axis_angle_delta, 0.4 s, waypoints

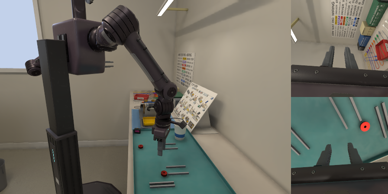R 112 -547 932, 0 1 -100, -93 -37 0, 38. L 445 262 1259, 94 -35 1, 1 0 -100, 24. Base. Camera -413 -919 1349, 72 65 -26, 67 -74 2

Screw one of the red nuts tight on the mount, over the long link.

right position: -5.6 -5.9 -3.2; rotation: -0.01 0.00 1.00 10.3
left position: 0.0 0.0 -0.1; rotation: -0.81 0.49 0.33 0.1
base: 0.0 0.0 0.0
